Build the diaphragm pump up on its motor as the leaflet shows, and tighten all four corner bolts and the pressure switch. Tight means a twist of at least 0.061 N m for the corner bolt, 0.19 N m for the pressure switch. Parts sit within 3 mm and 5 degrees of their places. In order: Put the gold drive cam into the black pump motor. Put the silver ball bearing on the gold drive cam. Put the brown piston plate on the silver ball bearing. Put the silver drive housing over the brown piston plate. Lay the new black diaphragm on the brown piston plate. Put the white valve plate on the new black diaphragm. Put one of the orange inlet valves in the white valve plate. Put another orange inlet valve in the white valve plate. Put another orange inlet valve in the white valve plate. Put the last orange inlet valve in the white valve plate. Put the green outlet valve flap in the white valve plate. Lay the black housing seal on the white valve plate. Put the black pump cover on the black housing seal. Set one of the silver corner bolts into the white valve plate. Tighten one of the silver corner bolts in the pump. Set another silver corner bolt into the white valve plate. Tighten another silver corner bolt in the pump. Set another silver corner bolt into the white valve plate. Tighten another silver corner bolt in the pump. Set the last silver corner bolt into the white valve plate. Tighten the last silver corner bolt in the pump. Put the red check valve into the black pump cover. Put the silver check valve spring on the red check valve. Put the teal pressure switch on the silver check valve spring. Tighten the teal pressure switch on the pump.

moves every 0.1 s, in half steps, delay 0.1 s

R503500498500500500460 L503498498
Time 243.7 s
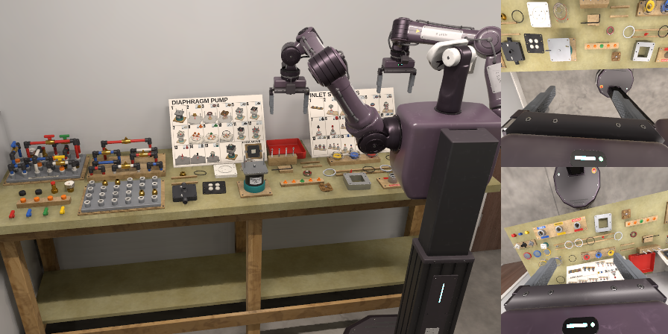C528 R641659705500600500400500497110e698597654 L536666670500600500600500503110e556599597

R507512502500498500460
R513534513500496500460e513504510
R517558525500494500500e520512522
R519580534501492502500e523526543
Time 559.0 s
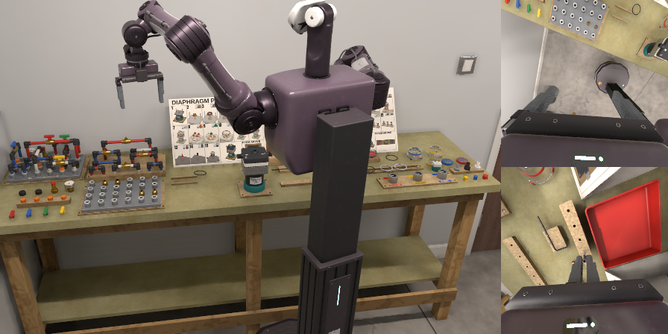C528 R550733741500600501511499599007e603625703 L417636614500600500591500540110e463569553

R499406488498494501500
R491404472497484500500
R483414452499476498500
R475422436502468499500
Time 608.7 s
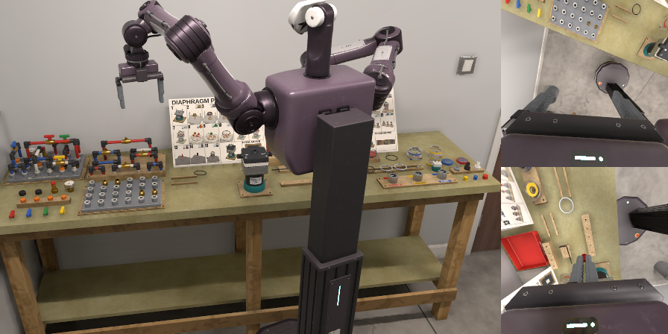C528 R552700700500600500510500401004e619605696 L417636614500600500591500540110e463569554

R403494467501466502500e399488514
R404500469500466503500e401494507
R406502467498464501500e400496500
R404500469501464502500e400498492
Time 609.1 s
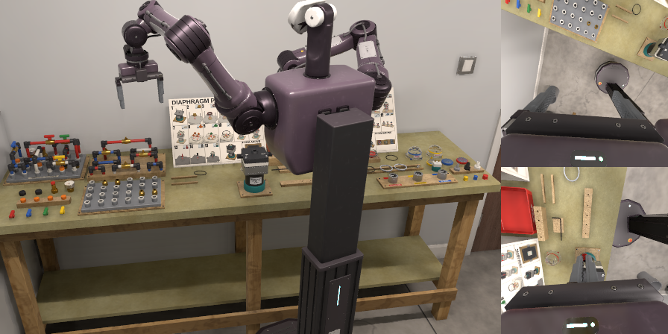C528 R530699693500600500536499407004e596603698 L417636614500600500591500540110e463569553

R405500470501466502500e402500485
R417506472501470502500e412504482
R435518475501474502500e428510483
R459530484498482501500
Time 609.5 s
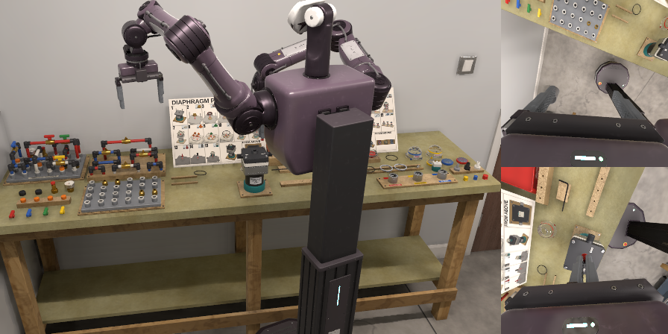C528 R509700687500600500558500419004e576603695 L416636614500600500591500540110e463569553

R485536494
R502528499
R506512501501500502500
hold
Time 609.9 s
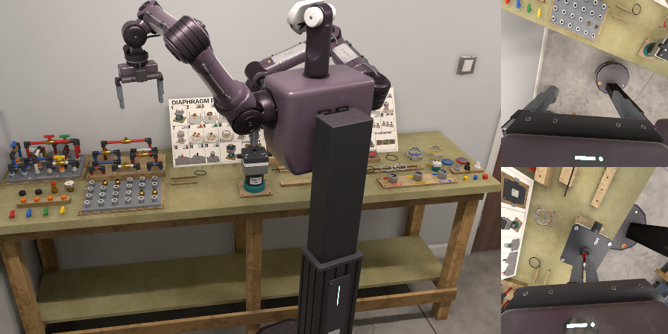C528 R505707686500600499562499422004e573607695 L417636614500600500591500540110e463569553

R503498498
hold
R503502498
R505506496
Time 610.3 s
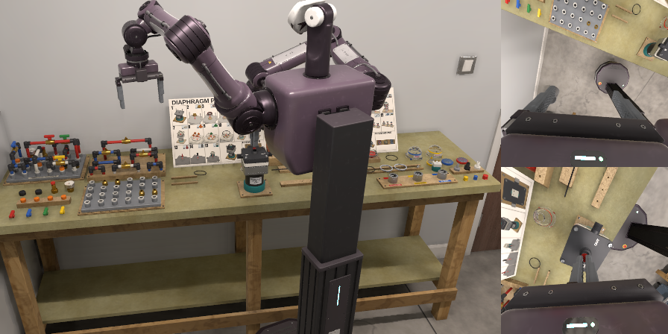C528 R505707685500600500563500422004e573607695 L417636614500600500591500540110e463569553

R505508496
R505510496
R503512498
R503510498
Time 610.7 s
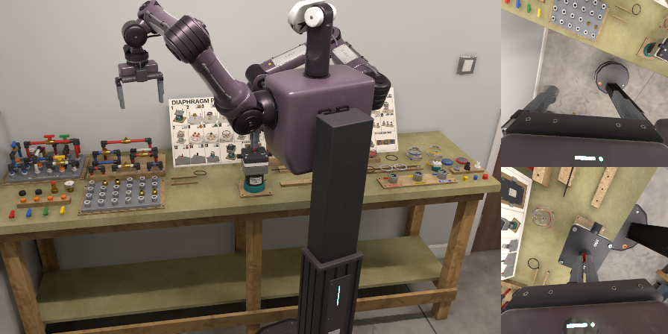C528 R506709685500600500562500422004e573608695 L417636614500600500591500540110e463569553

R502508499
R502510499
R503508498
hold
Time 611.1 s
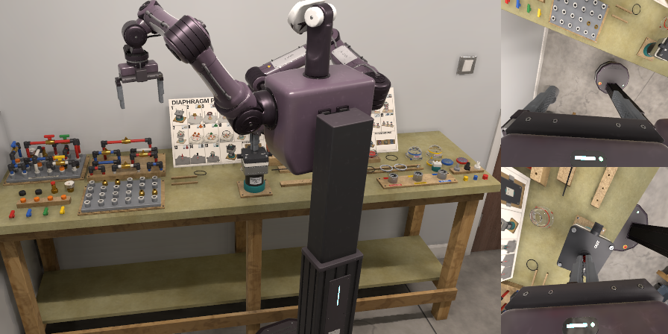C528 R506712685500600500562500422004e572610695 L417636614500600500591500540110e463569553

hold
R503502498500500500514
R503502498500500500508
hold
hold
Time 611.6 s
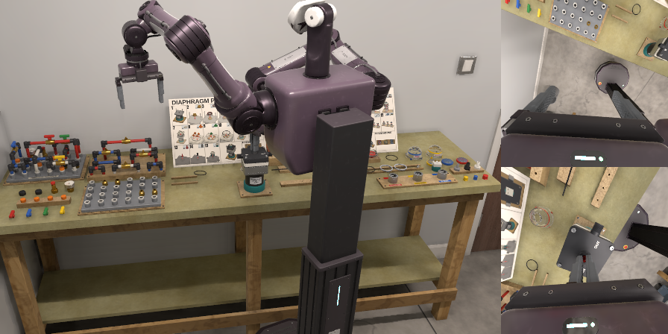C528 R506712685500600500562500422018e572610695 L417636614500600500591500540110e463569553

hold
hold
hold
hold
R506488501
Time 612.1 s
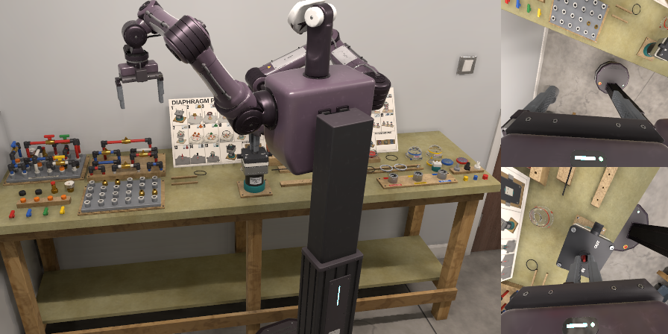C528 R506712685500600500563500422012e572610695 L417636614500600500591500540110e463569553

R507466502
R522454505500506500509
R549464510500516500500e547476508
R575484517500524500500
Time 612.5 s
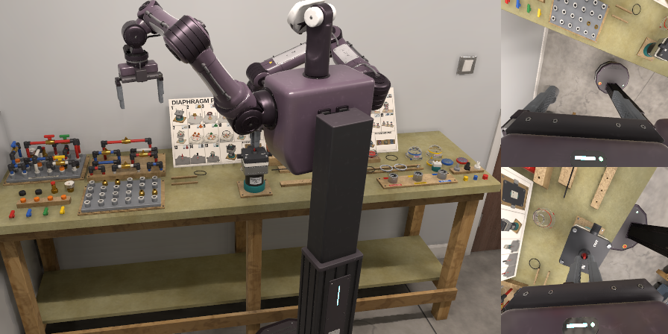C528 R509705686500600500560500420012e579605696 L416636614500600500591500540110e463569553

R594502523500530500500
R602514526500534500500
R602520526500534500500e591512512
R601520525500534500500e592510504
